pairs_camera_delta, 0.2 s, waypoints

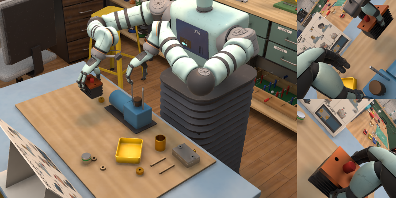R -231 -55 1526, -1 83 55, -78 34 -52, 52, tips 12 7 104, 17 71 105, 3 71 105. L -43 -78 1457, 0 83 55, 85 -29 44, 47, tips 13 -9 104, 18 -69 105, 3 -69 105. Base. Camera 1767, 1 -83 -55

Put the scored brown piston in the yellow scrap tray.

R: position x=+0 y=-1 z=-2 rotation rx=+0.1 ry=-0.1 rz=+0.1 grip=-15 thumb thumb_x=+4 thumb_y=+37 thumb_z=-9 index index_x=+0 index_y=-26 index_z=-5 middle middle_x=+0 middle_y=-14 middle_z=-3 | L: position x=-2 y=+15 z=+15 rotation rx=+0.1 ry=-0.3 rz=+0.4 grip=+1 thumb thumb_x=+0 thumb_y=+0 thumb_z=+0 index index_x=+0 index_y=+0 index_z=+0 middle middle_x=+0 middle_y=+0 middle_z=+0 | base forward=+0 left=+0 turn_left=+0.0
